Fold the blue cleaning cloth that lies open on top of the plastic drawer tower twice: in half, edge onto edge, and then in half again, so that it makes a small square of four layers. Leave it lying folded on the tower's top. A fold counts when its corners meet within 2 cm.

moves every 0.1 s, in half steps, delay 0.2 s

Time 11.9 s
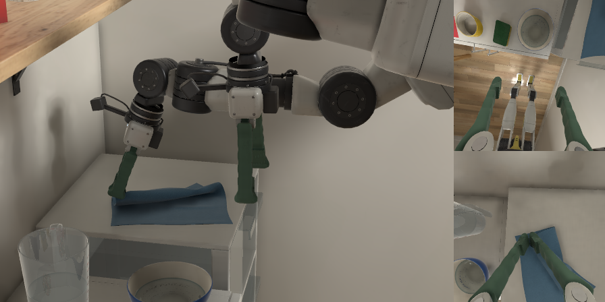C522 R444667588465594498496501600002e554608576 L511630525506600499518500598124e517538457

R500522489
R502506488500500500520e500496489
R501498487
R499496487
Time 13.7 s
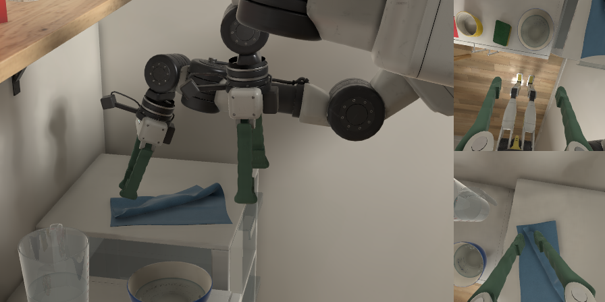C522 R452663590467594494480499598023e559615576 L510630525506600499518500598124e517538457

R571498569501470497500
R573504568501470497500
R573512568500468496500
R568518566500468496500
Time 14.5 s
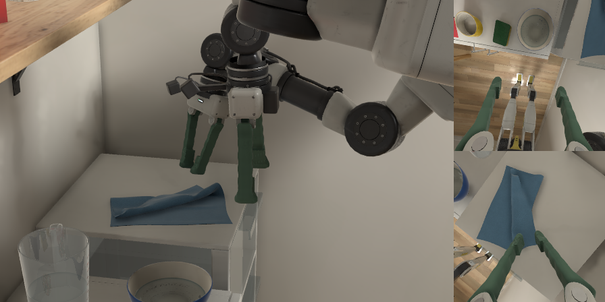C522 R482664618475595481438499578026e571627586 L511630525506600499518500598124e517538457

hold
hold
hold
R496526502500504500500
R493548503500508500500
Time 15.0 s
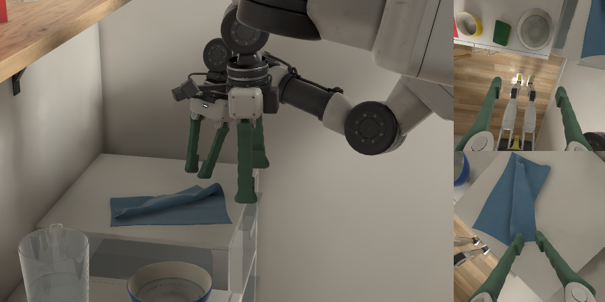C522 R484667620478595480432500573026e571627587 L511630525506600499518500598124e517538457

R494544502500508500500
R496526502500506500500
R500516500
R502512499500500500490
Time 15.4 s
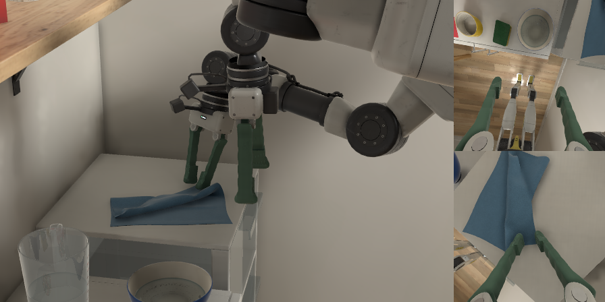C522 R483675620477595481435500576026e572628587 L510630525506600499518500598124e517539457

R503512497500500500490
R504512494500500500490
R506510493499500498490
R506510493499500498492
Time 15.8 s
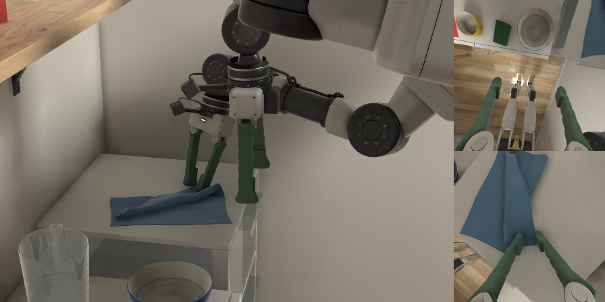C522 R483675620477595481436500577024e573628587 L511630525506600499518500598124e517538457

R506510493
R508508492
R508508492500500500495
R506508493
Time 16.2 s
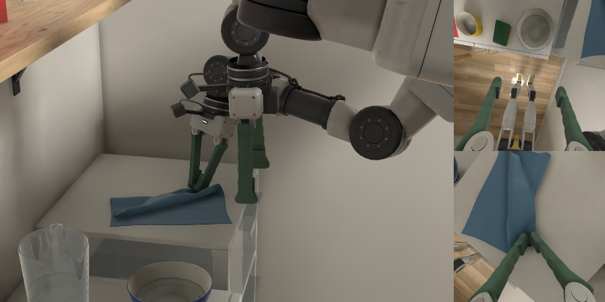C522 R484676619477595481436500577005e574629586 L511630525506600499518500598124e517539457

R504506494
R504504494
R502504495
hold
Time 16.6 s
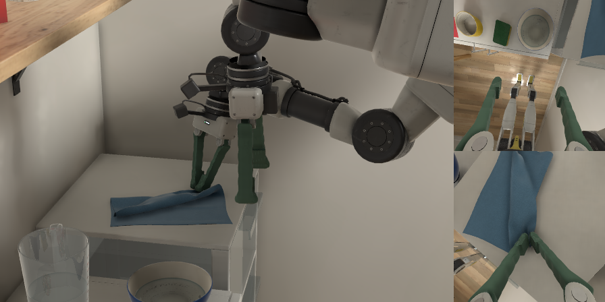C522 R485676618477595481436499577002e575630585 L511630525506600499518500598124e517539457

hold
R502488488498506501500
R505472481498514501500
R508454473498518501500
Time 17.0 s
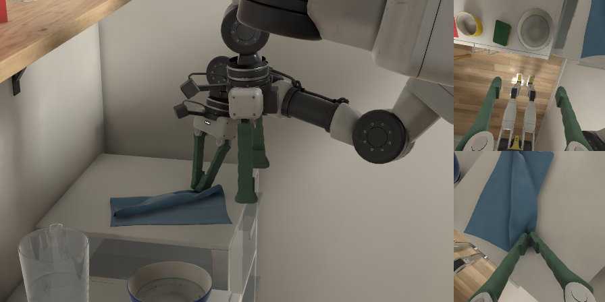C522 R485676618477595481437500577002e575630584 L511630525506600499518500598124e517538457

R510442467498518501500
R509440461498518501500
R510448458498518501500
R510460458498516501500
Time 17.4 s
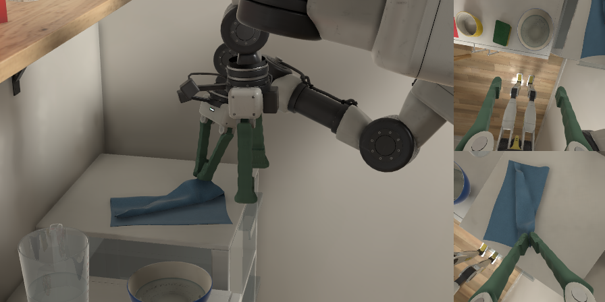C522 R487665611473595484448499585002e577633581 L511630525506600499518500598124e517538457

R512474458496516502500
R519492454496518502500e532522493
R525510452499518503500
R526528454498518501500
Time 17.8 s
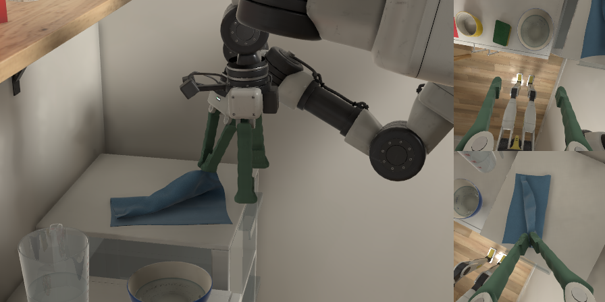C522 R490657602469594487460500592002e581635578 L510630525506600499518500598124e517538457

R522532460498516501500
R514522477498510501500
R504508494
R500502500
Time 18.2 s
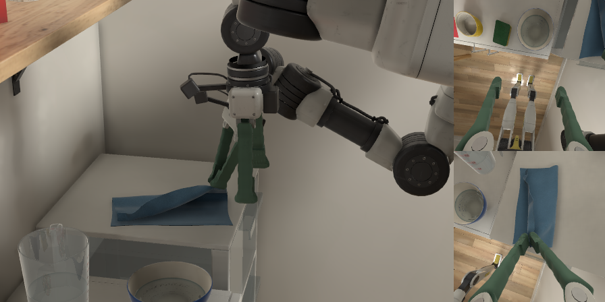C522 R495662592467594491472500596002e591641577 L511630525506600499518500598124e517539457

hold
hold
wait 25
R509526476
R516550456
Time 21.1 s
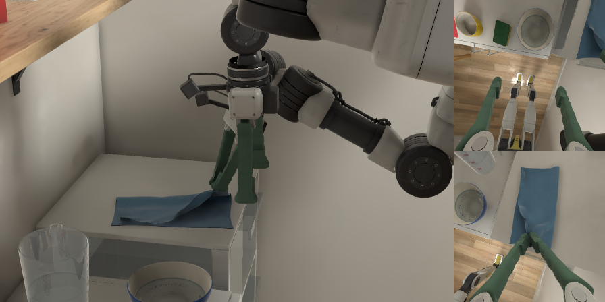C522 R495663592467594490472500596001e592642576 L511630525506600499518500598124e517539457

R514552461
R508540477501500502512
R504522485
R503506488498500501524
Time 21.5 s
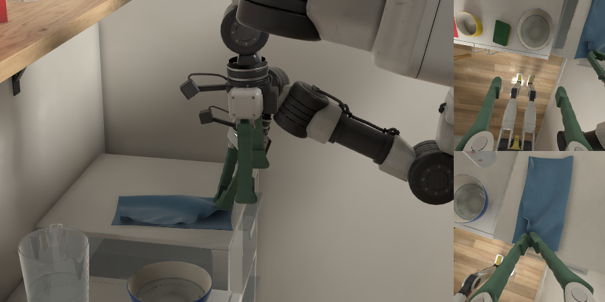C522 R498671585467594491472500596002e598644573 L511630525506600499518500598124e517539457

R503498488
R504498485
R506500480
R509504476
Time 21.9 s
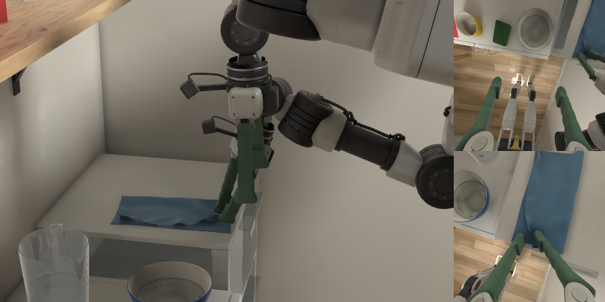C522 R498674582466594490472500596026e601645571 L510630525506600499518500598124e517539457

R508506477
R505508481
R504510485
R502510490
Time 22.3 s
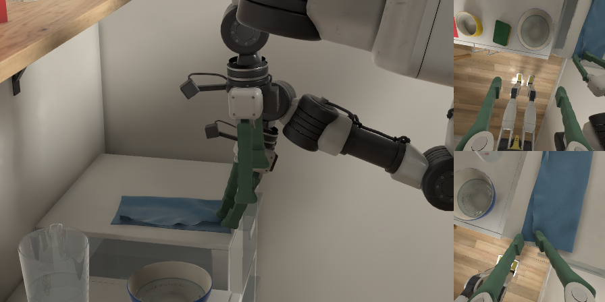C522 R500674578466594490472500596026e603646571 L511630525506600499518500598124e517539457

hold
hold
R499492503499500498500
R492476508499498498500
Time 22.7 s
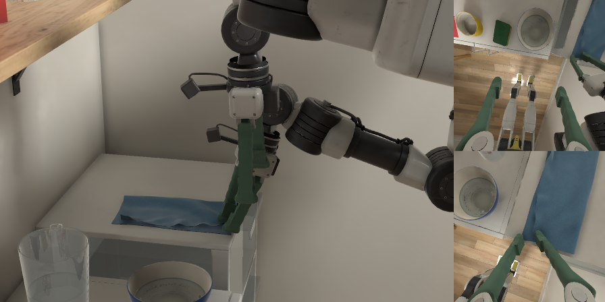C522 R500675575466594491473500596026e604646571 L511630525506600499518500598124e517539457

R459468516500494500500
R427470523500490500500
R411478530498486501500
R410488533498486501500
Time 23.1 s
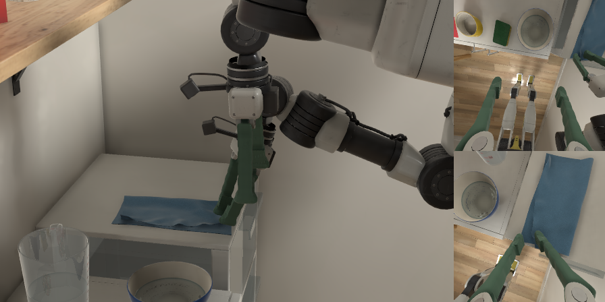C522 R497671577467594490470500596026e599645572 L511630525506600499518500598124e517539457

R410494535501486502500
R409496537501488502500
R408498535501488502500
R410502533502488504500
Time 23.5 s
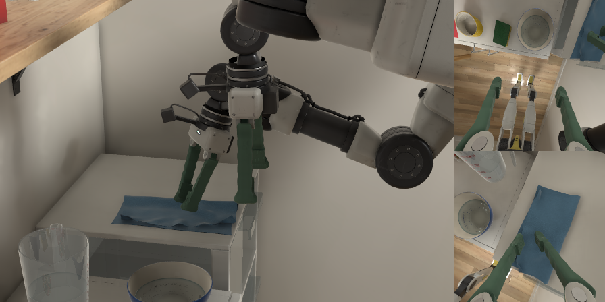C522 R477668584468594485460501592026e579634571 L510630525506600499518500598124e517539457

R419506529502488504500
R429508522501490502500
R435510517502492504500
R446512510502492504500
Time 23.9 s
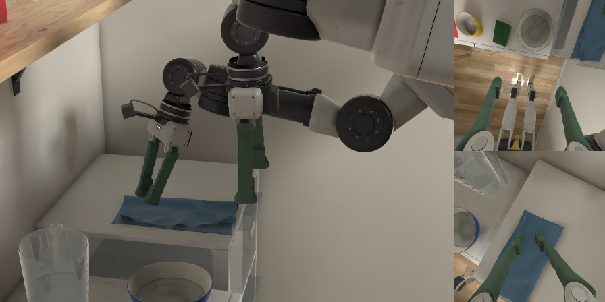C522 R458668591470594482451501587026e562619577 L510630525506600499518500598124e517539457

R457512501501490502500
R471512489
R485516476501498502500
R495518469
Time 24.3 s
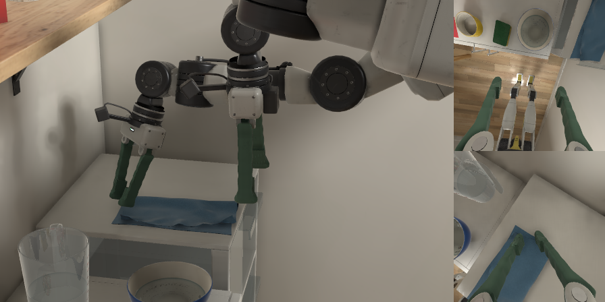C522 R445671592471593480445501583026e551602584 L511630525506600499518500598124e517539457

R494512472
R496512476
R495512483
R498510490
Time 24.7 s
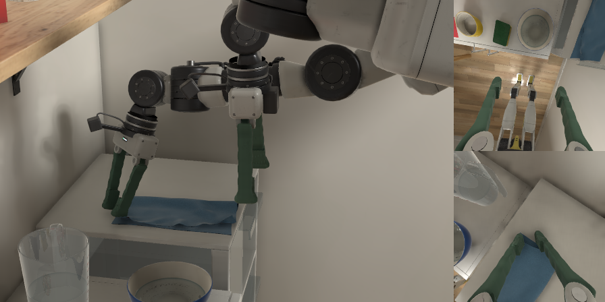C522 R443674586471593479444500583026e549599583 L511630525506600499518500598124e517539457

hold
hold
R501490502
R504476505500498500503
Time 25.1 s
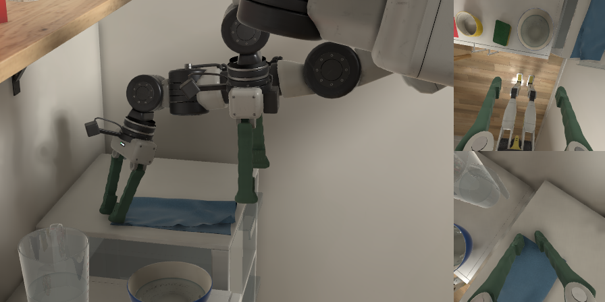C522 R442675584470593480444500583025e548598583 L511630525506600499518500598124e517539457

R514468507506486498500
R529470507511472495506
R538478507512466493500
R543488508512464493503
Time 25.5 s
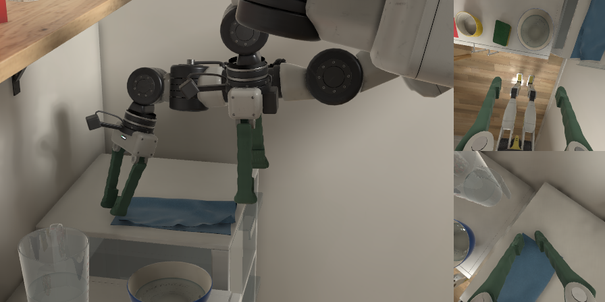C522 R444671585472594480440499580026e550601582 L510630525506600499518500598124e517539457

R546490511512464493500
R548494510512466493500
R546496511512466493500
R546498511511466491500
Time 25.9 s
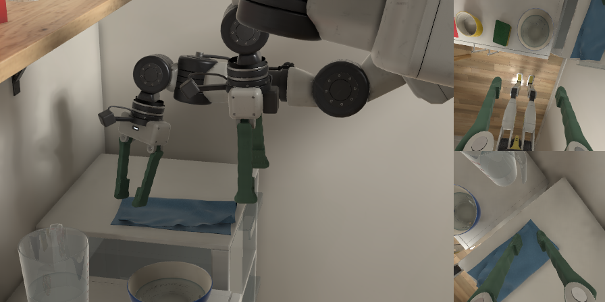C522 R453667586481597483421495561035e553607582 L510630525506600499518500598124e517539457

R546498511511466491500
R548500510512466493500
R548504510512466493500
R543506510511466491500
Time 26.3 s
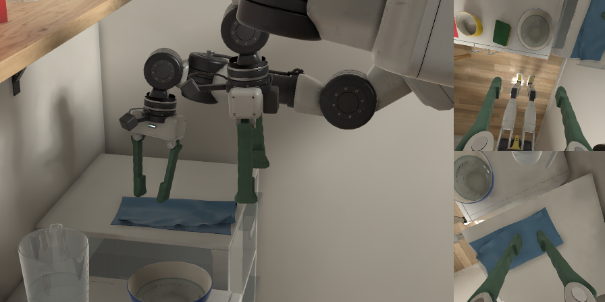C522 R463666589490599489408495538035e557612582 L511630525506600499518500598124e517539457

R534508507511466491500
R524512505512468493500
R512508503507480495500
hold
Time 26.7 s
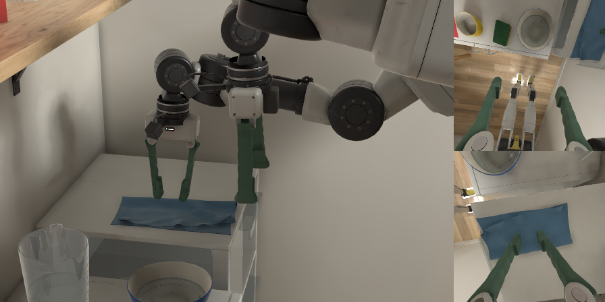C522 R473667591497600497401498512035e561617582 L511630525506600499518500598124e517539457

hold
hold
hold
hold
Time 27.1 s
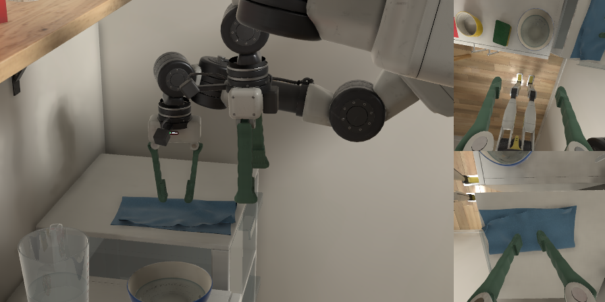C522 R474668591500600499400500503035e561617583 L511630525506600499518500598124e517539457

R499500498
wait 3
R504498498489504500500 L482520534510502502465e504492514
R507496497477510501500 L464540568519504503460e509492520
R509498496470512502500 L458546579523504503460e503514523
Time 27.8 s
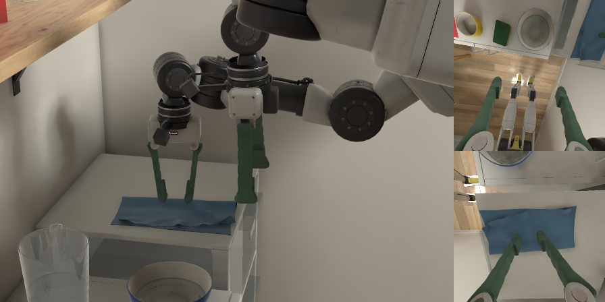C522 R474668591500600498400500504035e561617582 L510630526506600500518499598124e517538458

R509498496473510503500 L460542574524504505460e498530516
R506498498484506503500 L476526545517502504460e496526506
Re506506499 L491508515507500501460
hold
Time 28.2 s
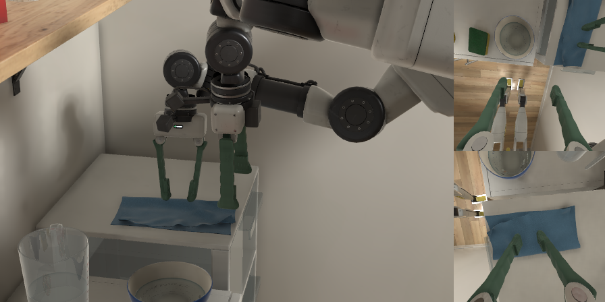C522 R476667590497598480401499511035e561618579 L503639541504599513521486597094e518541463

R500500500 L500500500
hold
hold
Re502504506 L498500501501500502464
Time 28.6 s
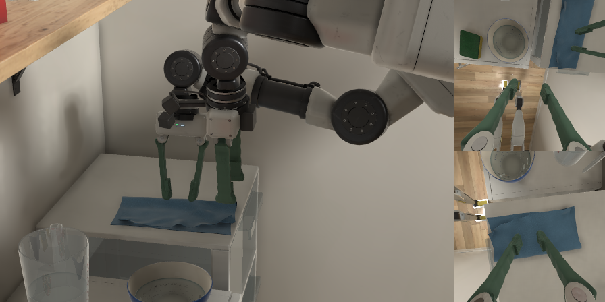C522 R476667590497597477401499512035e562619579 L502640543504599516521483596054e518542463

R504498498491504500500 L488516523507502501500
R507496497479508502500 L473536553516504502500e500552515
R506498498481508502500 L476536550514502503500e499554513
L488516523
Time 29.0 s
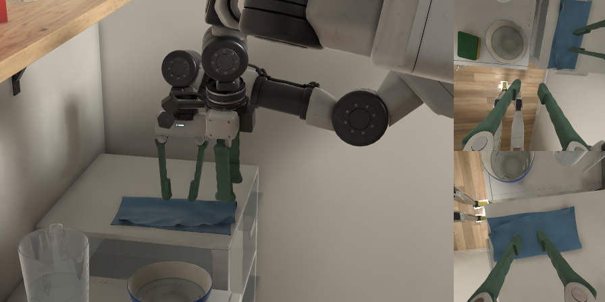C522 R477667590496597475401500513035e563619579 L500641545503598519522481596033e518544463

hold
R502498499500500500500 L499500503503500501482
R506498498494506501500e503504503 L488522527510502502500
R510498498487514501500 L473546558519504503500
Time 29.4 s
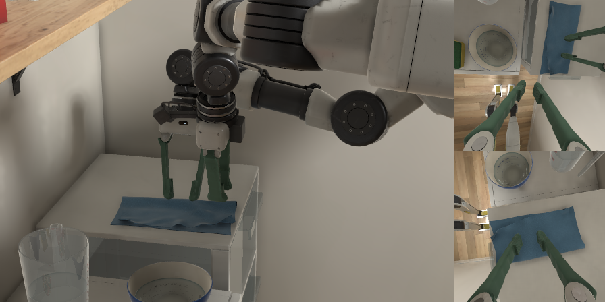C522 R477667590495594467401500517035e562619578 L497646551503597525523476594018e518550465

R513498499486518502500 L467562569523504503500
R498502501500500500497 L498500501500500500500
hold
hold
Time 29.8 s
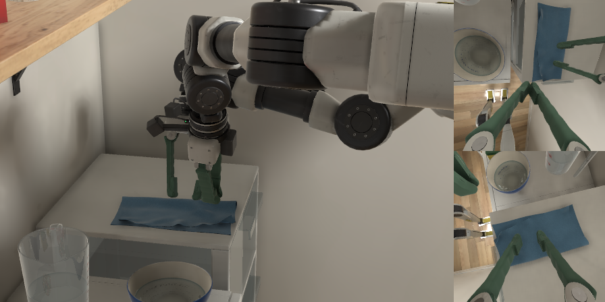C522 R479666589490591460403501525035e564621577 L492654561502593535525465590000e519559469

hold
R499500503
hold
R504500500499504503500 L497508508504500500500
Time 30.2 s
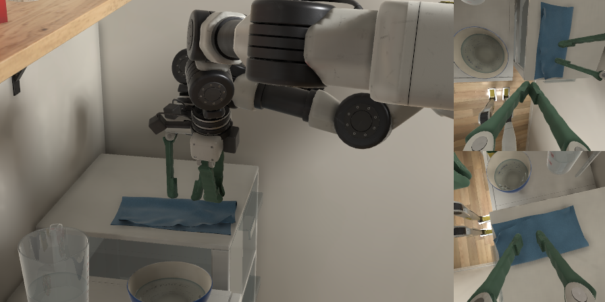C522 R479666589492592463402500522032e563620578 L494651557502595531525469592000e518556467

R510500498499512507500 L490518517509502500500
R512504497500516509500 L486526523513502499500
R510504498500516511500 L486528528514502498500
R498500501500500500500 L498500501500500500500
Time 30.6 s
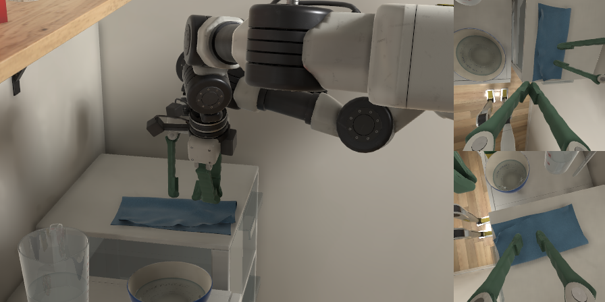C522 R479666589488592463403498526032e566623576 L493653559503594534525466591000e519558467

hold
hold
hold
hold
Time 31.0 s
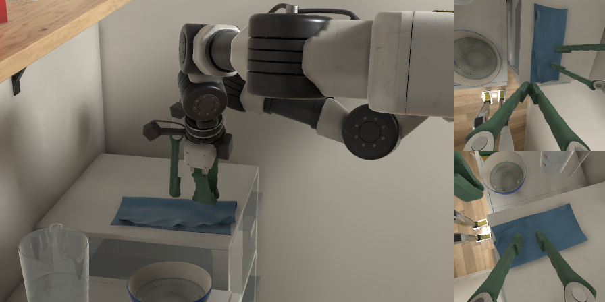C522 R479666589485592463404496529032e567624575 L492654561503593537526464590000e519560468

R500500500 L500500500
R504502500506506499500
R509504500511512500500
R512504502513516499500
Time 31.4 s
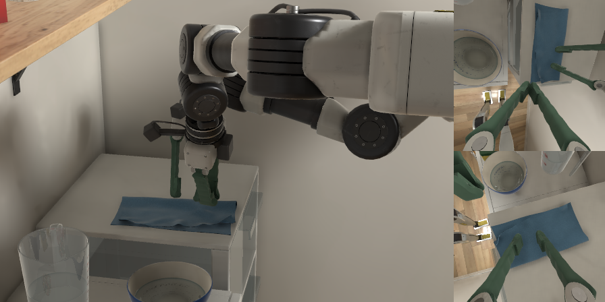C522 R480667589485592463404496529032e567624575 L492654561503593537526464590000e519560468

R513504501513516499500
R515504500515522500500
R519504498516528502500
R522504495512528503500
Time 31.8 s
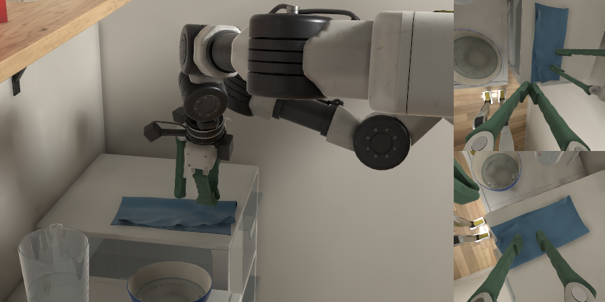C522 R482667589482595474408494539032e573629575 L492654561503593537526464590000e519561468

R522502495508528503500 L500502500
R521502493503530503500 L493512509506500499500
R521502493499530503500 L487524521513502499500
R521504493497528503500 L484530524514502498500
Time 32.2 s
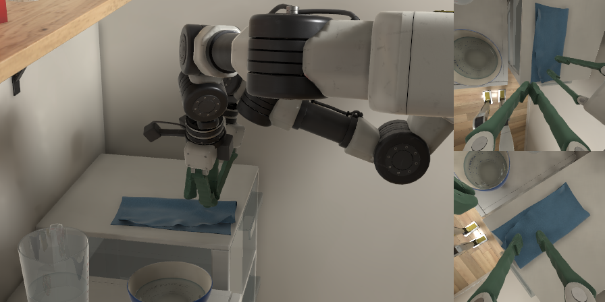C522 R487668588476596488419487557032e582636579 L492655561503593537525464590000e519561468

R521502493494528502500 L487528525517502499500
R523502492490530502500 L487528525517502499500
R520500491488530503500 L488530523517502499500
R520502491487528501500 L489530524517502499500
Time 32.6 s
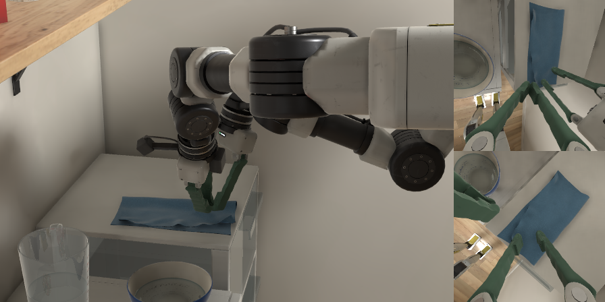C522 R492669587471596493434486574032e590640581 L489660566505589546526454585000e519568468

R520502491485528500500 L489530524515502500500
R522502490483530501500 L491530524515502500500
R522504490483530501500 L492530523517502499500
R519506489484530498500e515508495 L495526519516502497500
